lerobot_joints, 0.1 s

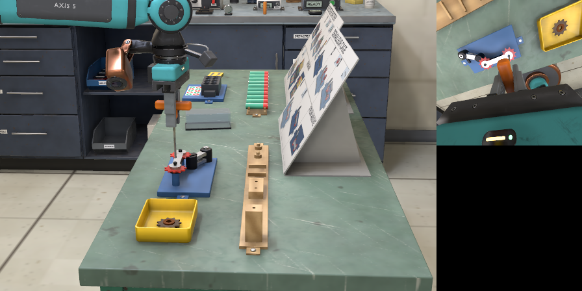R joints -13 -4 99 0 85 -158, 605 127 157, 0 0 -100, -15 -99 0, 16. Camera 786 -1182 556, -6 94 -33, 100 6 -1
{"j1.pos": -13.3, "j2.pos": -3.7, "j3.pos": 98.8, "j4.pos": -0.3, "j5.pos": 84.8, "j6.pos": -158.1, "grip.pos": 15}

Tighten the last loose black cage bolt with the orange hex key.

{"j1.pos": -13.3, "j2.pos": -3.7, "j3.pos": 98.5, "j4.pos": -0.2, "j5.pos": 85.1, "j6.pos": -158.1, "grip.pos": 0}
